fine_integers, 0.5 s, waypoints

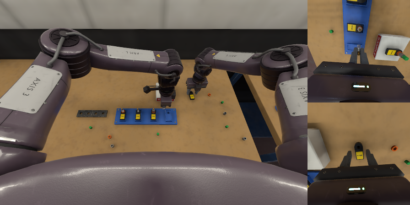R 587 -251 37, 0 0 -100, 6 -100 0, 44. L 451 -57 122, 0 0 -100, 100 0 0, 8. Base. Head 0 60. Camera 126 -3 702, 50 0 -86, 0 -100 0
58723,-25073,3680,-31377,-978,47,4423,45057,-5682,12173,-22214,-22171,-52,820,0,0,0,6,10394

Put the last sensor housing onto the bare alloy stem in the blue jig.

58842,-25314,3591,-31355,-1741,52,4423,45017,-9205,8085,-22250,-22212,-21,0,4,-1,0,28,10380
